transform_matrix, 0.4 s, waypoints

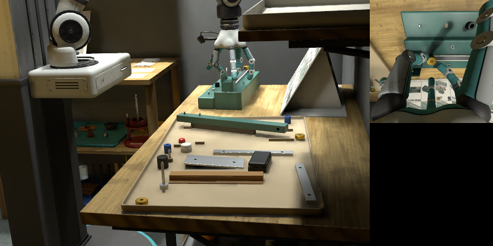R 502 228 102, 0 0 -100, 85 53 0, 53, tips 0 -22 147, 110 -36 131, 13 18 146, -35 48 151, -112 -37 130. Base. Camera 764 -1410 438, -24 93 -29, 97 24 -6
matrix: -0.525 0.851 0.004 0.502 0.851 0.525 -0.002 0.228 -0.004 0.002 -1.000 0.102; gripper: 0.053; thumb: 0.000 -0.022 0.147; index: 0.110 -0.036 0.131; middle: 0.013 0.018 0.146; ring: -0.035 0.048 0.151; little: -0.112 -0.037 0.130
base: 0.000 0.000 0.000

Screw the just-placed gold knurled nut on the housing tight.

gripper: 0.040; index: 0.110 -0.037 0.132; middle: 0.012 0.017 0.146; ring: -0.023 0.031 0.149; little: -0.113 -0.036 0.129
